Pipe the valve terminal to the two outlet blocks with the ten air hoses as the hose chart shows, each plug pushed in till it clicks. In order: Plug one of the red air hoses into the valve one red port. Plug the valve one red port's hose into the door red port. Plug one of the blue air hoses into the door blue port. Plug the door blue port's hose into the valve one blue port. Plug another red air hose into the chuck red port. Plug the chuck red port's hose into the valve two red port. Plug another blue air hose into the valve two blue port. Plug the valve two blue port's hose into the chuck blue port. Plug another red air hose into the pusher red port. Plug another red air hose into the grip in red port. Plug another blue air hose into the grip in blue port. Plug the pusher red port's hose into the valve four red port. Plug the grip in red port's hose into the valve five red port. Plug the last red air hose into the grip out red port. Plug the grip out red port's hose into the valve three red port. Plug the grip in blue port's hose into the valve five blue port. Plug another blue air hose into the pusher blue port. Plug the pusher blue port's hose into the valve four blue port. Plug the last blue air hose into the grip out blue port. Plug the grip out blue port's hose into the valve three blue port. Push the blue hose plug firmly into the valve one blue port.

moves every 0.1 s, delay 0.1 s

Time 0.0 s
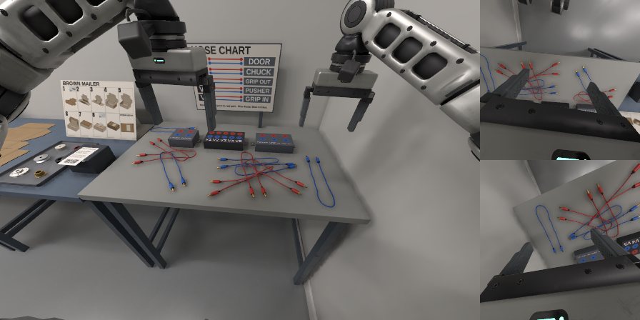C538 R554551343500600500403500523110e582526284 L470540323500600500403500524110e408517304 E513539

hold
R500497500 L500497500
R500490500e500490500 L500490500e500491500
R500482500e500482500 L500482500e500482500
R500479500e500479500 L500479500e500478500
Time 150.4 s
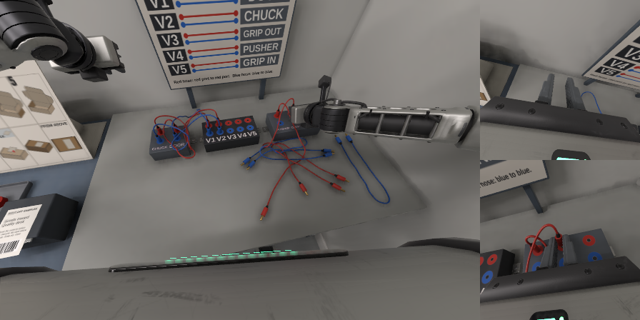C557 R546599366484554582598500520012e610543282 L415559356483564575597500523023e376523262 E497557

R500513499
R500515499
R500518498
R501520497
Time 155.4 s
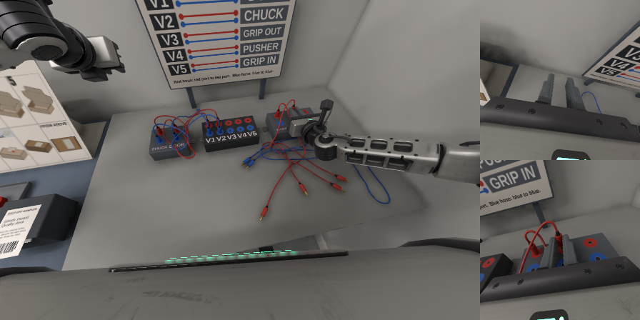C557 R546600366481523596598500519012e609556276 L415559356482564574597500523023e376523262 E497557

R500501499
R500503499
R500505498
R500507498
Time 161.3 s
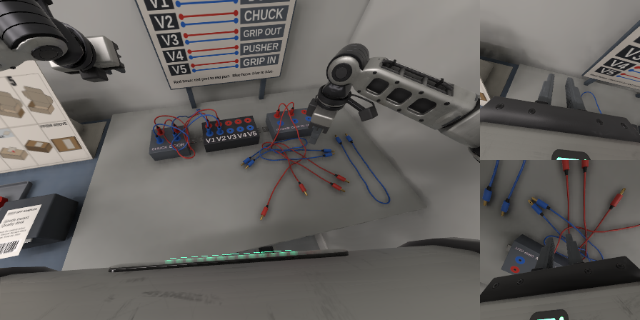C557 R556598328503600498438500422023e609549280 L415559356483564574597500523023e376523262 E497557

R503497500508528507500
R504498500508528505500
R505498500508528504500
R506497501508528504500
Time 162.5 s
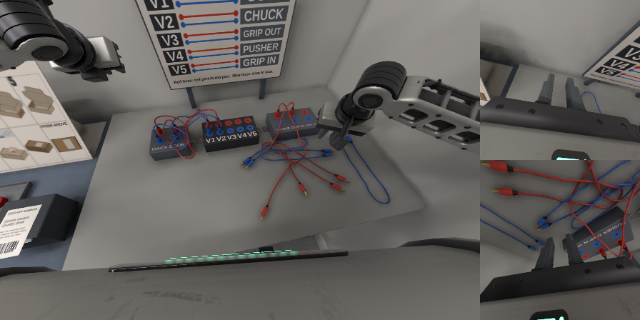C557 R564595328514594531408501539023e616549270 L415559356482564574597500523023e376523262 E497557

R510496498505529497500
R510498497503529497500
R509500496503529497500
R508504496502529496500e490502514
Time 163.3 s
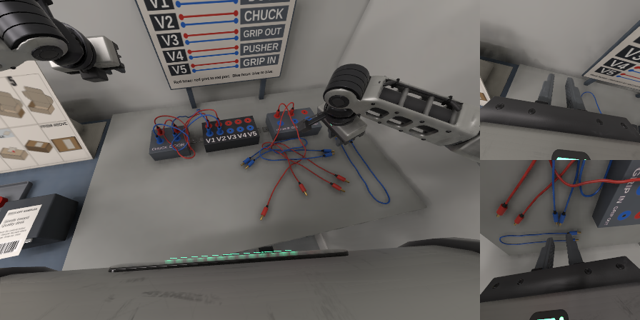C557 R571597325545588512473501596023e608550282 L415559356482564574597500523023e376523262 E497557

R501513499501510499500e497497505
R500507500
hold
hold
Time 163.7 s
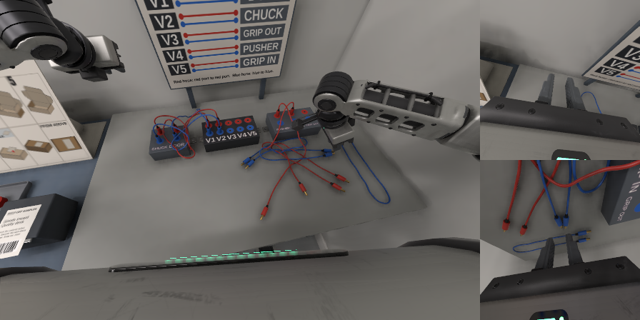C557 R572601325548588507486500599023e607549283 L415559356482564574597500523023e376523262 E497557

hold
R494505499500494501500
R488511498499489502500
R491517499499492501500
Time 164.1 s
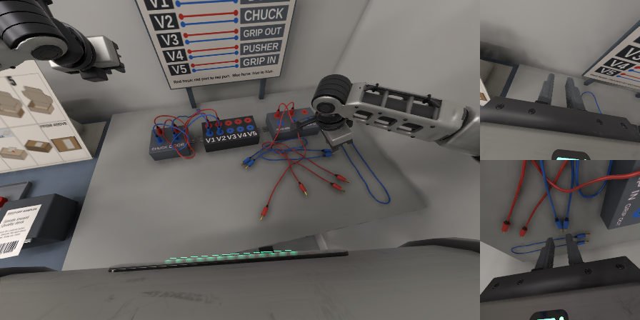C557 R569603324546588510478500597023e606550283 L415559356482564574597500523023e376523262 E497557

R497520500
R500520500
R500518500
R500515500
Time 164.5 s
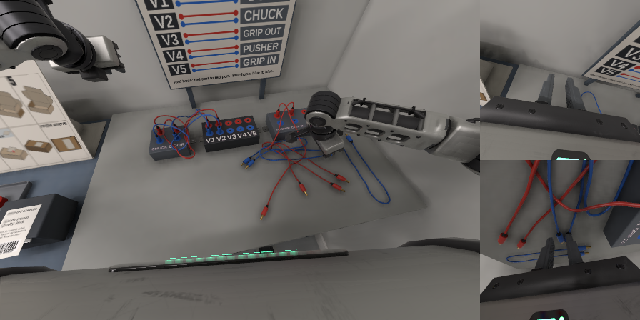C557 R568613324546588511475501597023e605553283 L415559356482564574597500523023e376523262 E497557

R500510500
R500506500
R500504499
R501502495
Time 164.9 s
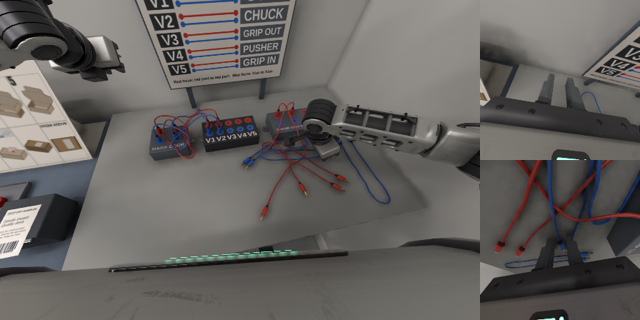C557 R568615324546588511475501597023e605555282 L415559356482564574597500523023e376523262 E497557

R503501491
R504500487
R504500485
R503500485
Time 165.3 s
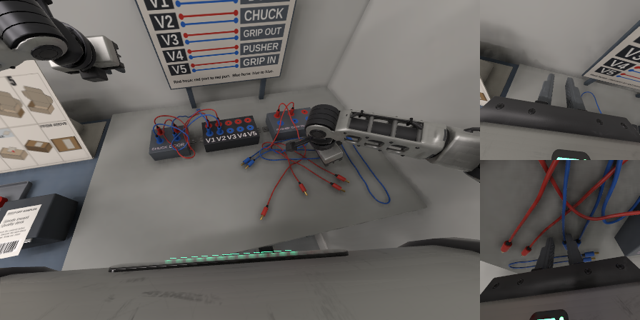C557 R570615318545588511475500597023e608554279 L415559356483564574597500523023e376523262 E497557

R503499486e507495494
R502492492
R501484498
R503478502
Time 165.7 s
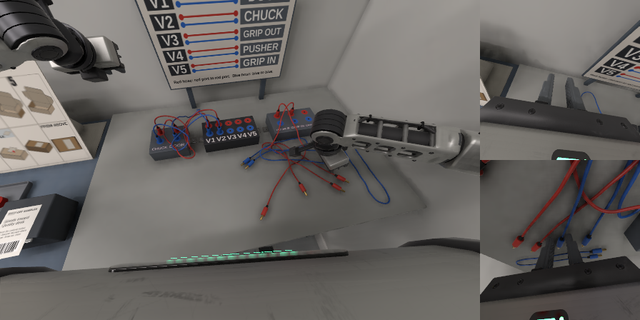C557 R571612315545588511475500597023e610552278 L415559356482564574597500523023e376523262 E497557

R507474505
R511477507
R513483507
R509491505500500500500
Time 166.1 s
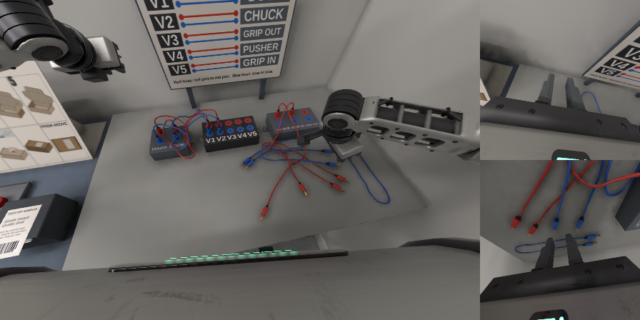C557 R575602318545588511475501597023e613548276 L415559356482564574597500523023e376523262 E497557

hold
hold
hold
R499502499500506502500
R499503498500511504500
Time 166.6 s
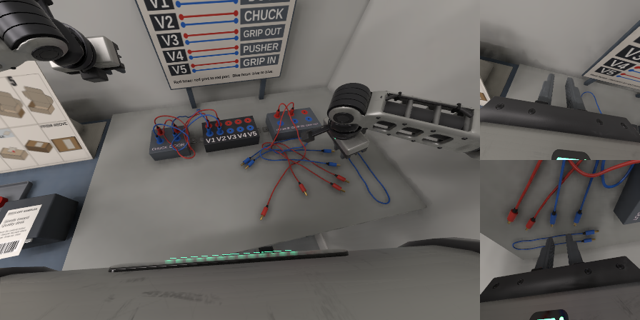C557 R575602318545589511476500597023e613547276 L415559356482564574597500523023e376523262 E497557

R499504497500513505500
R499504497500513505500
R499503497500513505500
R499503498500513505500
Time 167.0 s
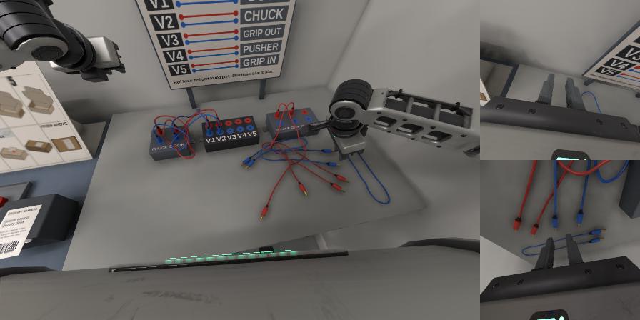C557 R575603317539592501499499600023e613548275 L415559356482564574597500523023e376523262 E497557

R499503498500513505500
R498505498500512504500
R499511498500507503500e500500500
R499517500500502501500
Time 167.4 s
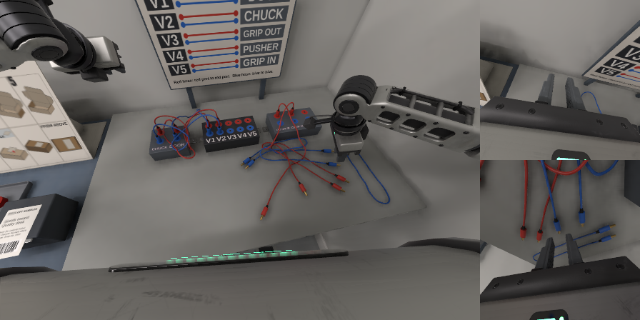C557 R574605316533594496514500599023e613549275 L415559356482564574597500523023e376523262 E497557

R500518501
R500518500
R500514500
R499510500
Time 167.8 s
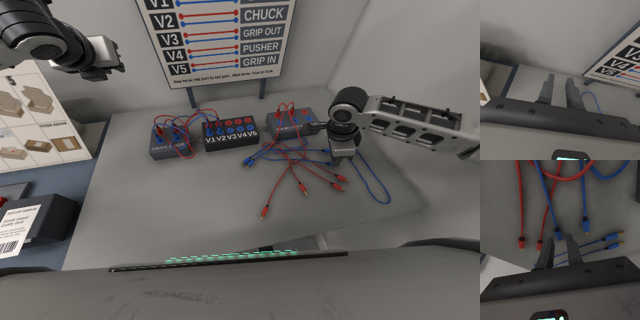C557 R574613316533594495515500599023e612551275 L415559356482564574597500523023e376523262 E497557

R499506500
R500503499
hold
hold
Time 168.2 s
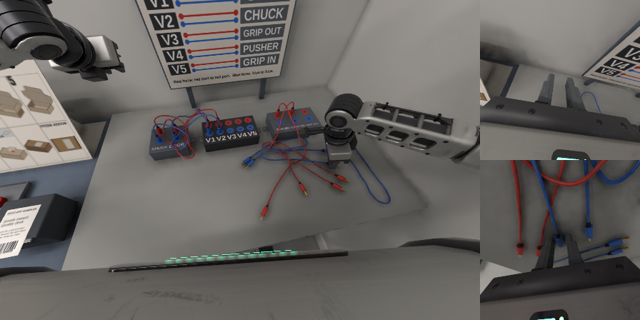C557 R574615316533594495515500599023e612552275 L415559356482564574597500523023e376523262 E497557

hold
R500500500500500500477
hold
hold
hold
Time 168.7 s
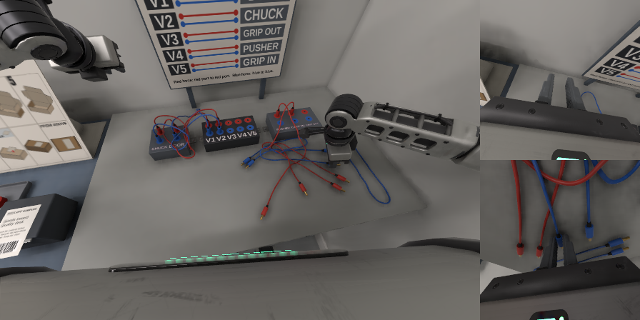C557 R574615316533594495515500599012e612552275 L415559356482564574597500523023e376523262 E497557

R500494500500498500500
R500483500500495500500
R500477501500488501500
R500479502500478502500
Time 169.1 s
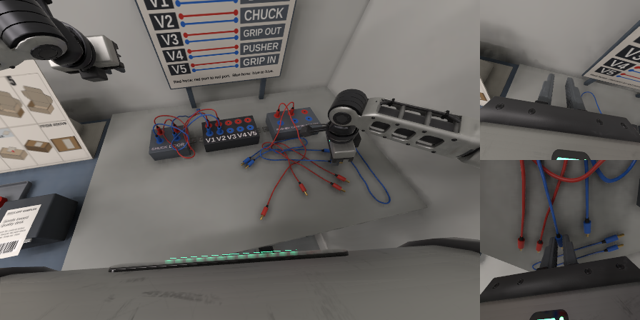C557 R574608316532595500501500600012e614549274 L415559356482564574597500523023e376523262 E497557

R500483503499472502500
R499486503499471502500
R498487503499471503500
R498487503499471503500
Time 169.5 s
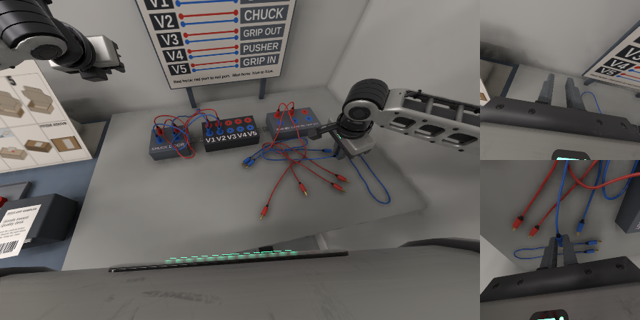C557 R574602317527596511462500593012e618544270 L415559356483564574597500523023e376523262 E497557

R498487503498471503500
R497488503498471503500
R496489504497471503500
R495490504497471503500e505490493
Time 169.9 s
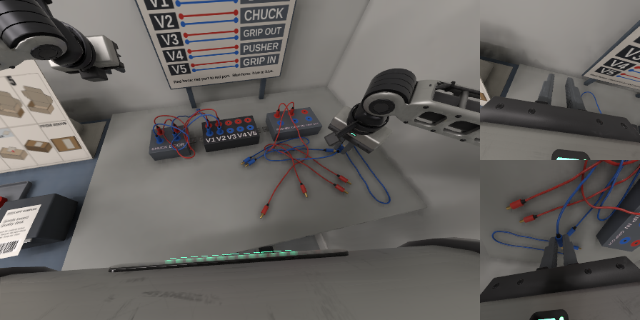C557 R572596319515597518422500563012e621540265 L415559356482564574597500523023e376523262 E497557

R495492504496471503500e503491496
R495493505495471502500e502494499
R495493506495471502500
R494494506495471502500
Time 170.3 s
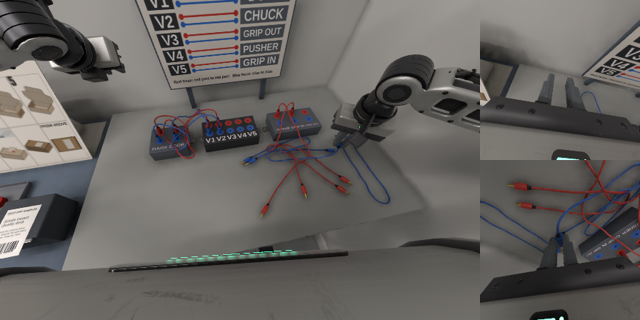C557 R570594321505599515404500529012e621538265 L415559356482564574597500523023e376523262 E497557

R493495506495471501500
R494496507494471500500
R495496507494471499500
R495496506494471499500
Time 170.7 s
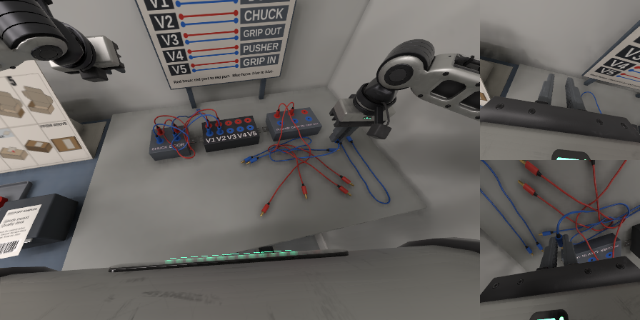C557 R567591324499600506402500480012e619538269 L415559356482564574597500523023e376523262 E497557

R495496505493471498500
R495497505493471497500
R496497505494471496500
R497497506494471496500
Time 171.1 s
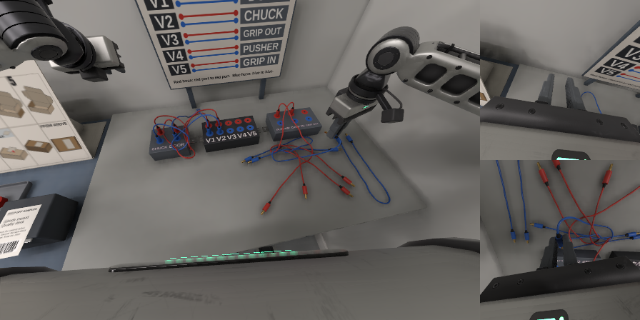C557 R565590326502600497417500444012e615540276 L415559356482564574597500523023e376523262 E497557

R497497507494472495500
R497497507495472494500e487496518
R497496507496471493500
R497496507496471492500
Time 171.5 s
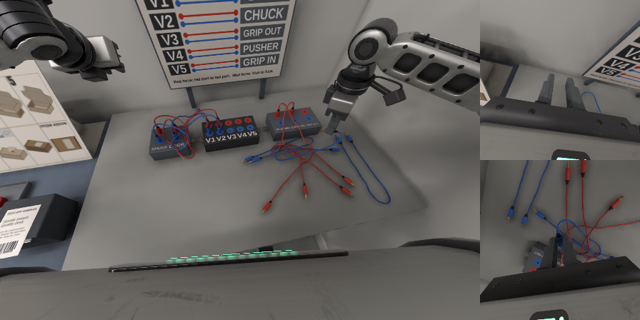C557 R564588329513599492449500414012e609538284 L415559356482564574597500523023e376523262 E497557

R497496507496472492500
R498496508497472491500e489489513
R498496509499472491500e491485511
R498496510500473491500e492488509
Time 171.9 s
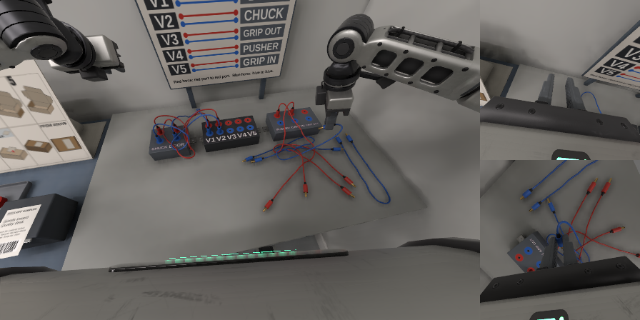C557 R563587333529596497490500401012e604535290 L415559356482564574597500523023e376523262 E497557

R498496510500472490500e491488509
R497495510501472490500e493488507
R496495511503473490500e496492504
R497496511504473490500e498495502
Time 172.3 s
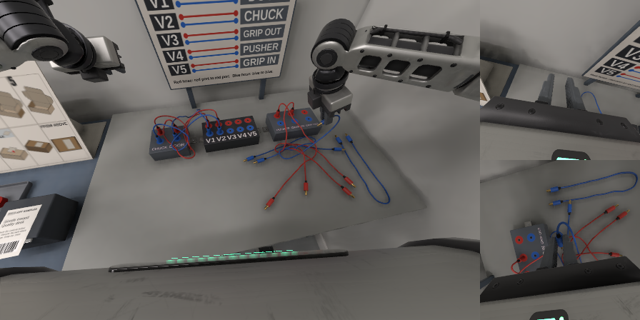C557 R562585338541590514531500405012e601531293 L415559356482564574597500523023e376523262 E497557

R496496511504472491500
R495495512505472491500
R494495513507473491500
R494497513508473492500
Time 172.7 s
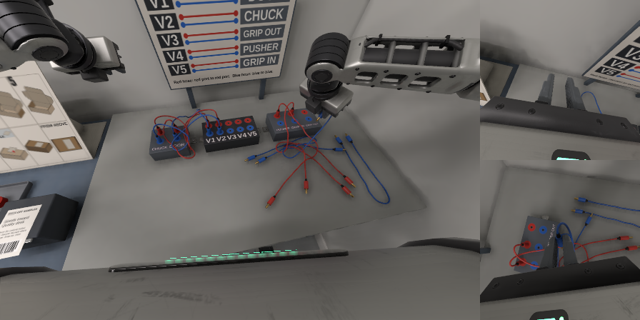C557 R560583343542582539568500427012e602529292 L415559356482564574597500523023e376523262 E497557

R493498513509473493500
R492499513510473494500
R492501513511473495500
R492503512511473495500
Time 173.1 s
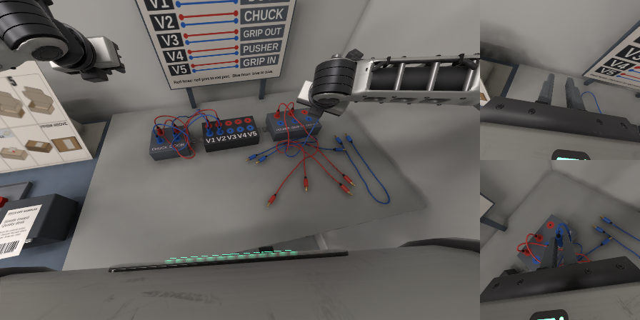C557 R556583349528570565592500460012e607530287 L415559356483564574597500523023e376523262 E497557

R492504511512474496500
R492506510513474498500
R492507509513473500500
R492508508513473501500
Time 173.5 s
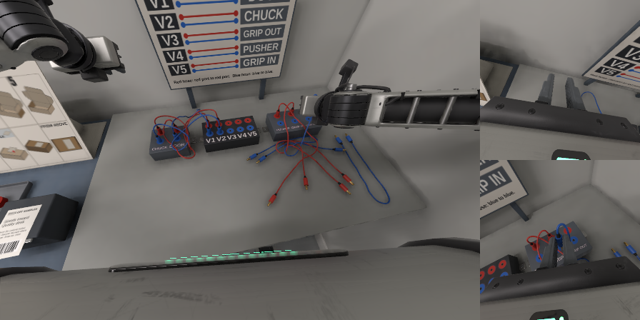C557 R553585353500555583600500500012e614533278 L415559356483564574597500523023e376523262 E497557

R492509507513474502500
R491511506513474503500
R493516505510479503500
R496522504505488502500
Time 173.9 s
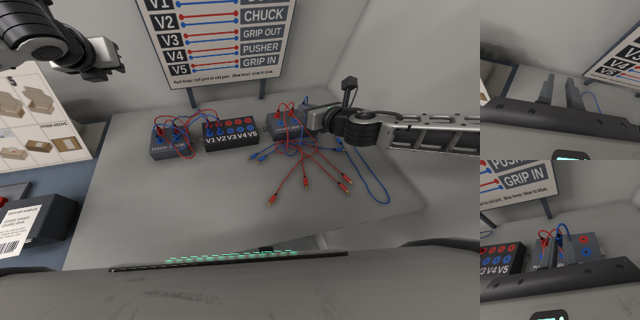C557 R549591356467539586593499536012e619537270 L415559356483564574597500523023e376523262 E497557

R498520503502495501500
R499511501
R500504500
hold
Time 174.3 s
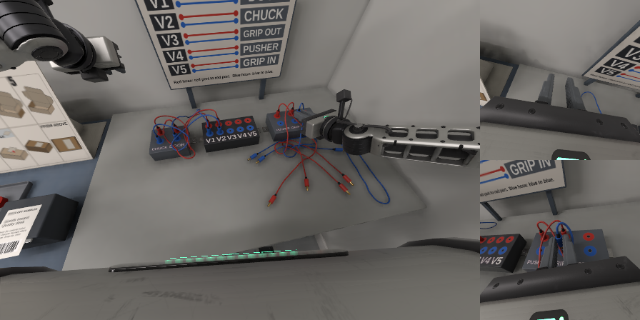C557 R548596357463537585592499540012e618541270 L415559356482564574597500523023e376523262 E497557

hold
hold
hold
hold
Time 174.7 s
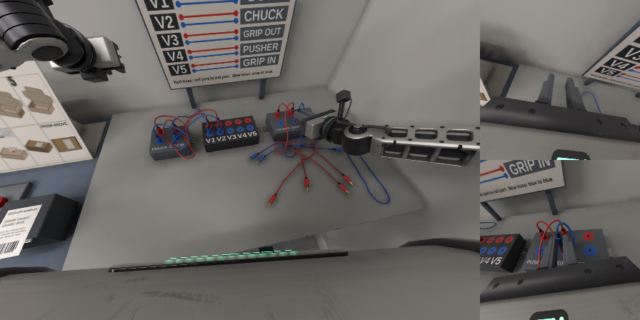C557 R548596357463538585592499540012e618541270 L415559356482564574597500523023e376523262 E497557

R498501499
R496503497
R492504494
R489503491
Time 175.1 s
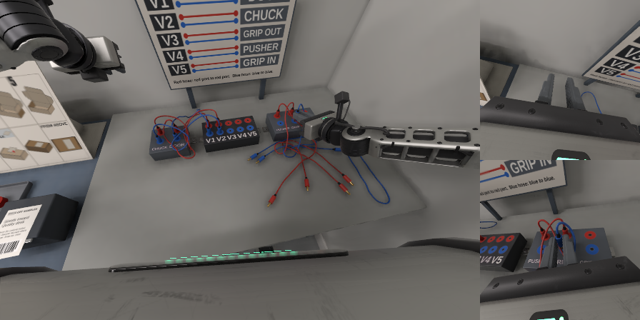C557 R546597355463537585592499540012e617542271 L415559356482564574597500523023e376523262 E497557

R488502490
R490501492
hold
R501500501
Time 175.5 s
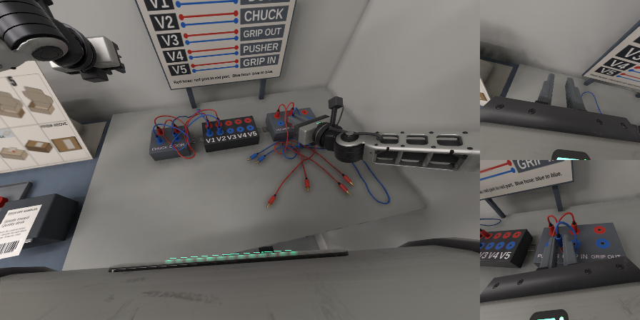C557 R542598352463538585592500540012e617543272 L415559356482564574597500523023e376523262 E497557

R507500506
R512499509
R513498509
R511497508
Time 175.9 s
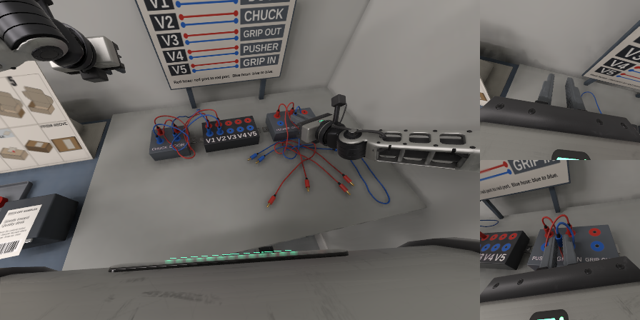C557 R547598355463538585592500540012e618542271 L415559356483564574597500523023e376523262 E497557

hold
R502499502
hold
R500500500
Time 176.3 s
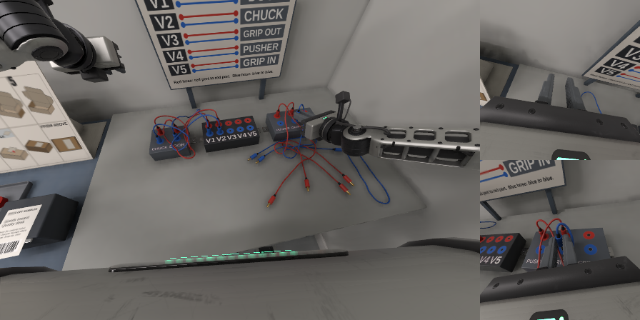C557 R548597357463538585592500540012e618541270 L415559356482564574597500523023e376523262 E497557

hold
R500501500
R500502500501500501500
R500504500
R500505500
R500505500
